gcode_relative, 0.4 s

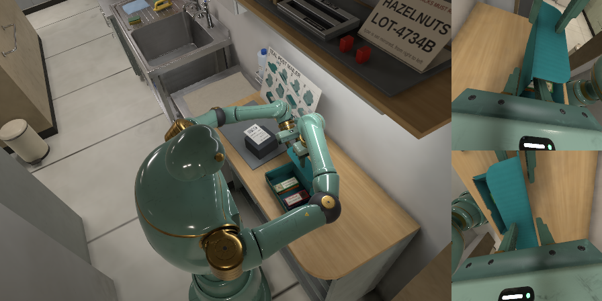R 472 52 205, 0 0 -100, 100 3 0, 38. L 477 134 142, -2 -82 -57, -100 -4 9, 30. Base. Camera 71 -570 1212, 10 63 -77, 93 -34 -16

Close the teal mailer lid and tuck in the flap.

T2 G91 G1 X-8.9 Y33.4 Z10.9 A0.1 B-0.4 C0.0 S39.7
